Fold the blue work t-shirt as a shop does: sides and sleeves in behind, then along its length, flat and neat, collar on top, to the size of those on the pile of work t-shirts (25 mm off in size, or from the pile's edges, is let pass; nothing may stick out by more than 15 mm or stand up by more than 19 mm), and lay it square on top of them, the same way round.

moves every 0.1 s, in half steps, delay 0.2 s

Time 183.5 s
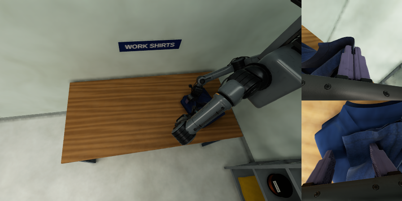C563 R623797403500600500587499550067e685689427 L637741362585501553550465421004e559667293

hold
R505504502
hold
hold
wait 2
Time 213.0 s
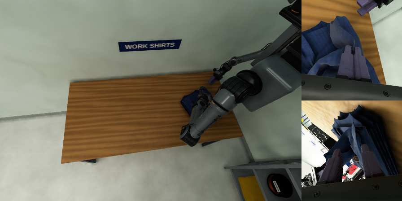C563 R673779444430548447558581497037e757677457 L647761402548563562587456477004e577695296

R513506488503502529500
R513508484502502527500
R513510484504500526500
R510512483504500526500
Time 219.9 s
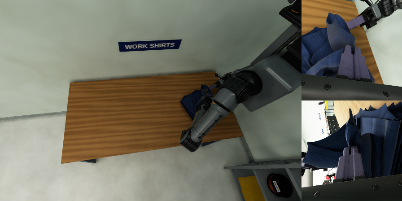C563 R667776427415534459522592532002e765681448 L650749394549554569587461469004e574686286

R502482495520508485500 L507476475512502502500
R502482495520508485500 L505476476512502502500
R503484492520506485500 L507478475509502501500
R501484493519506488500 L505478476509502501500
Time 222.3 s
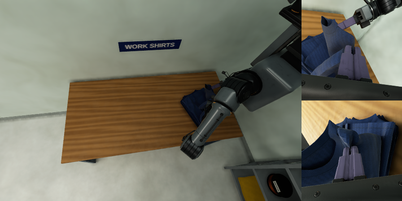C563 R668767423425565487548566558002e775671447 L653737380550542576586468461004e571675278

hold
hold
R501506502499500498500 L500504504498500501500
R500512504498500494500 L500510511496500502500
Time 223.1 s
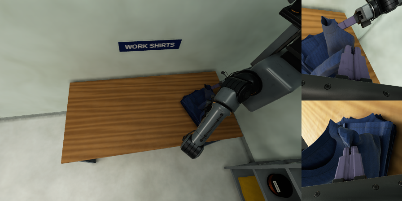C563 R668770424428568487551565556002e774672447 L653739383549545575587467462004e572678279

R505520507496500491500 L496522521491500499500
R505520507495500489500 L498522520491500499500
R504520505494502490500 L496524521489498500500
R506520504492502490500 L496526521489498500500
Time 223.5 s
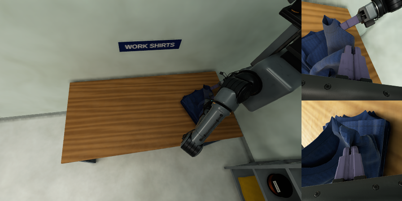C563 R669774425433572485556563554002e771674448 L652744387549549572587465465004e573683283

R510518504492502490500 L498526520492500501500
R511518506492500490500 L496526521492500501500
R512516504490500491500e490498513 L495524519491498499500
R514514503491500493500 L495524519491498499500
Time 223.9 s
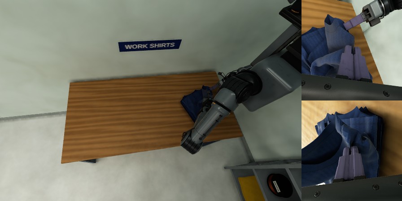C563 R671778426438576481561562550002e769675449 L651750392549554569587463468004e575688287

R516512502493500492500 L498522516491500499500
R516510502493500492500 L497520514494500500500
R512508504493500494500 L496518510494498500500
R512508502494500496500 L497514510
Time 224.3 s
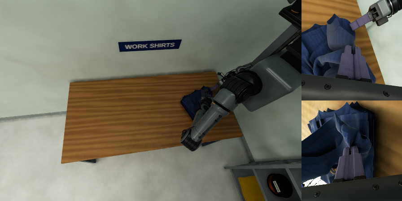C563 R674781427442578476565561545002e768674451 L651755396548558565587460471004e576691290

hold
R502502499 L499502503498500501500
hold
hold
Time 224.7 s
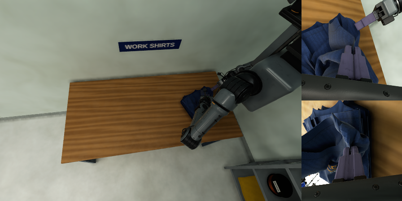C563 R676783427444579474566561543002e768674451 L650758398548560564587459473004e577693292

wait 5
R500500500500500500515
R500500500500500500513
hold
hold
hold
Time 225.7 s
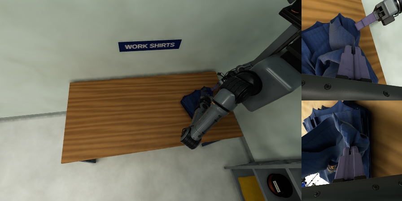C563 R676783427444579474566561544002e768674451 L650757398548560564587459473004e577693292

hold
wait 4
R500498500500500500505
R503494503499500503500
R509488507495500504512
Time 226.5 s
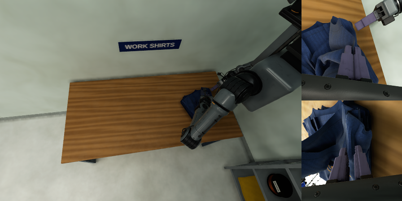C563 R676783427444579474566561544015e768674451 L650757398548560564587459473004e577693292

R515484509492500507500
R516484513491500510507
R516488513489500511500
R517492515487500512506
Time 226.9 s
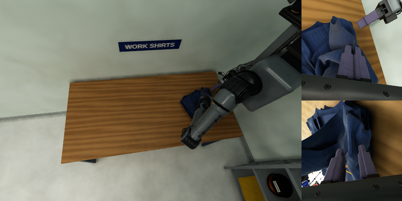C563 R678780429441575471563566541033e771671451 L650757398548560564587459473004e577693292

R519496514488500513500
R519498514488500518505
R519502514488500518500
R517506515487500516503
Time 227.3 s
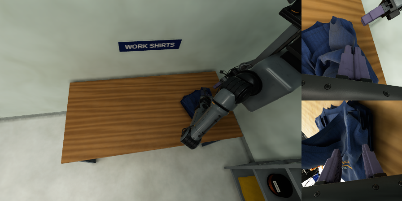C563 R682778432434566464556575535045e772670451 L650757398548560564587459473004e577693292

R513510512489500515500
R513512510491498515500
R512512508492498512500
R510512509491500510500
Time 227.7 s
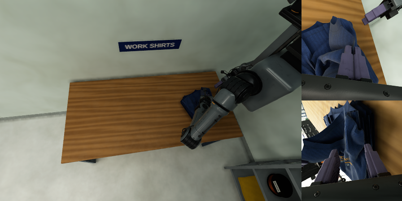C563 R686780435427554459546584527048e771673450 L650757398548560564587459473004e577693292

R507510506
R503504501499500503505
hold
hold
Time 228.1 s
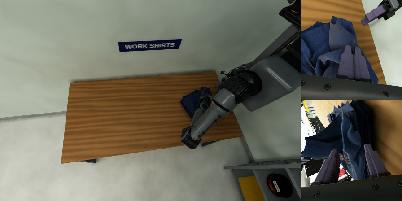C563 R688782436424547456541588523048e769676450 L650757398548560564587459473004e577693292

hold
hold
R500500500500500500497
hold
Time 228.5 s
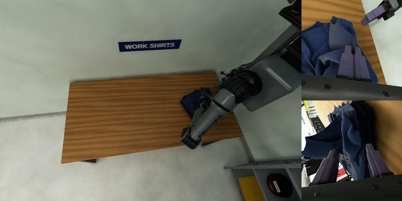C563 R688782436424547456541588523053e769676449 L650757398548560564587459473004e577693292

hold
R496492500502500495496
R491486499506500489500
R489482500507500486500
R488482498509500485500
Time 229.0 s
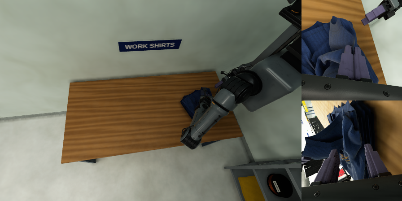C563 R687781436425551457544586525049e770674450 L650757398548560564587459473004e577693292

R485484495510500483500
R485488495509500481503
R483492496511500480500
R482496494511500480497
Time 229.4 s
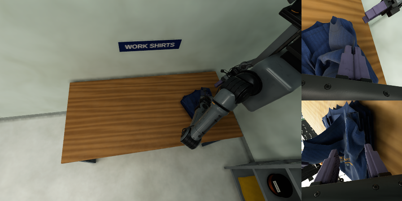C563 R684777435433563461555578531049e772669452 L650757398548560564587459473004e577693292

R482500494511500480500
R481502495511500480500
R480510493509500481500
R480518493508500484500
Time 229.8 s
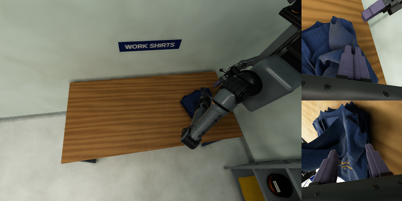C563 R680777434443576468566565538050e771669453 L650757398548560564587459473004e577693292

R481524491509500485500
R481528491507500486500
R484530492505500491500
R484528492503500497500
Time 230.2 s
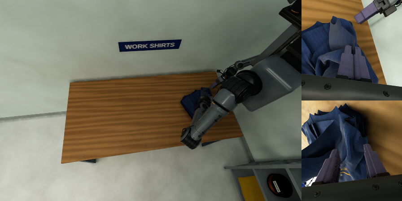C563 R676782432453584473573555542046e765674454 L650757398548560564587459473004e577693292

R485528491
R486526493
R492514497
R497504499
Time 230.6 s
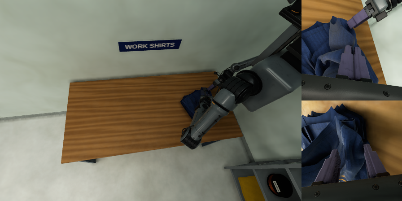C563 R672788430454585474573553542046e760679454 L650757398548560564587459473004e577693292

hold
hold
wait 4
R500498500495500509503
R503496501490500517489
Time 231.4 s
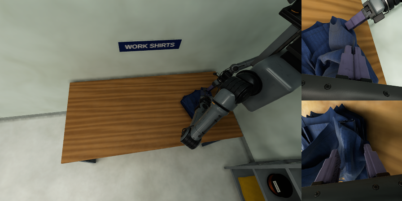C563 R672789430454585474573553542046e760679453 L650757398548560564587459473004e577693292

R505498502491500515500
R502500499495500509500
R497500499
hold
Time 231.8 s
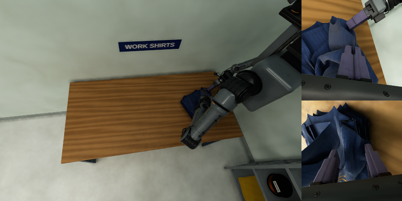C563 R672788430446578469568562539036e762679452 L650757398548560564587459473004e577693292

hold
R500500500500500500490
hold
hold
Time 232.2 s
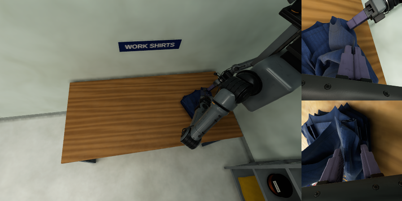C563 R672788430446578469568563539025e762679452 L650757398548560564587459473004e577693292

hold
R500500500500500500490
R500500500500500500490
hold
hold
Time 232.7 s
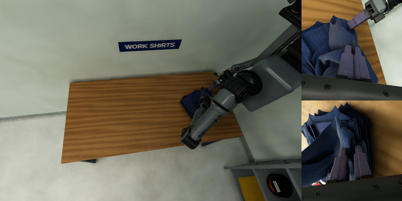C563 R672788430446578469568563539015e762679452 L650757398548560564587459473004e577693292

R500500500500500500492
R500500500500500500492
R500500500500500500492
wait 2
R500500500500500500504
R500500500500500500495
hold
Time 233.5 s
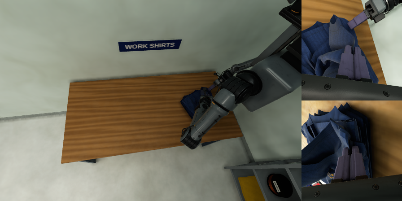C563 R672788430446578469568563539008e762679452 L650757398548560564587459473004e577693292

hold
hold
hold
hold
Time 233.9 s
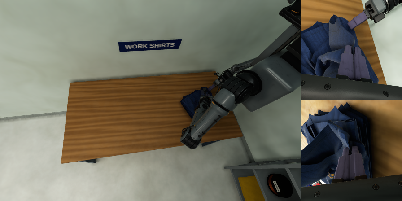C563 R672788430446578469568563539004e762679452 L650757398548560564587459473004e577693292

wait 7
R493490499503498507500 L499492492500502500500
R486478497506496515500 L500482485499504498500
R483472496506496521500e511488500 L499478481499504498500
R483468496507496523500e513488499 L501476480500506500500
R483462496508496525500 L499474477500506500500
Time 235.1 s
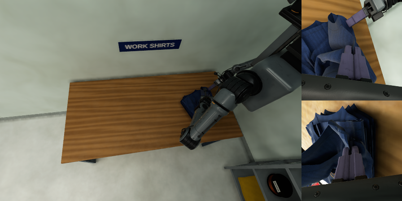C563 R670784430439574470561567542004e763677452 L650754395550560563586459471004e574690291

R485458491509494527500 L498474475499506498500
R492456490512494523500 L498474473499508498500
R495452489513496521500 L498472473500508500500
R500448485513496521500 L499472470500506500500
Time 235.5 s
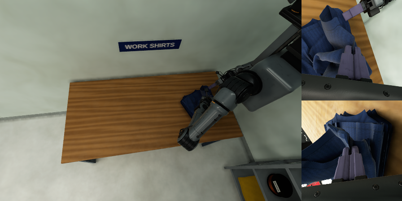C563 R667776428428564472546574550004e768675451 L650749390553560560585458467004e569685289

R506444478514496518500 L498474468499506498500
R512440471515496515500 L496474469505506496500
R512438467515496515500 L494474470511502495500
R515438463516496517500 L493474468515500494500
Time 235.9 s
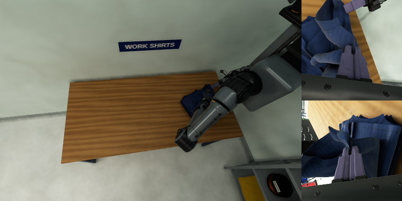C563 R668763424421556476534573559004e775669449 L649743383557559558582458463004e564678286

R516440461518496518500 L493476468517502493500
R516444461518494518500 L492476469517502493500
R516446461518494517500 L491478467515500494500
R519448457518494517500 L493478466515500494500
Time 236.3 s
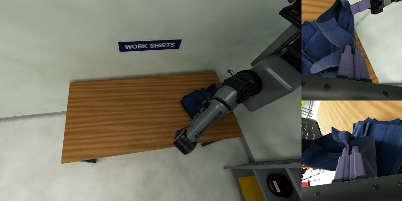C563 R672750415415549480523568569004e782662445 L647737376560549564580458457004e559668282

R522450454520494518500 L493480466516500491500
R524454453520494518500 L495482466516500491500
R524456453518494518500 L496482465515502494500
R525460451518494517500 L496484465514502497500
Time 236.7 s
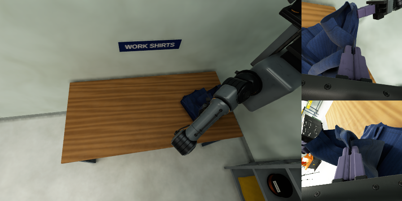C563 R676739406410540483512559580004e787657442 L646732368562538569578459452004e556660281

R525464451518494517500 L495484466514502497500
R525468451518494517500 L496486465516502496500
R525472451517492515500 L499488466516502496500
R524474453517492515500 L499488466514502498500
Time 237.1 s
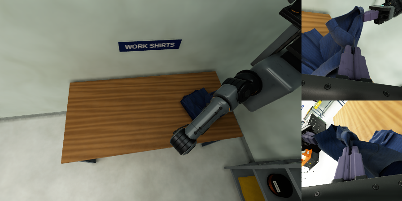C563 R682731395406531484501549587003e790654439 L645729360564528571576463447004e553655281

R525476455514492514500 L500488468513502499500
R525480455514492514500 L498490468512500497500
R524482458513492512500 L499490470511500495500
R523484460511494511500 L499492472512502497500
